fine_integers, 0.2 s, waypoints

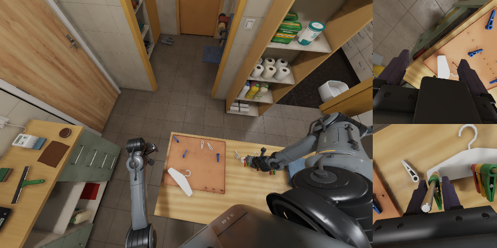R 93 -498 98, 18 -21 -96, -77 -64 0, 28. L 453 96 266, 0 0 -100, 0 -100 0, 94. Base. Camera 211 -30 1041, 35 -21 -91, -51 -86 0
9265,-49802,9796,27165,-12822,3786,2765,45332,9577,26645,31416,-3,1,9400,0,0,0

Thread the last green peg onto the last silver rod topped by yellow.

9254,-49809,9803,27167,-12817,3780,3269,45341,9574,26651,31415,-11,7,9400,-20,-12,1
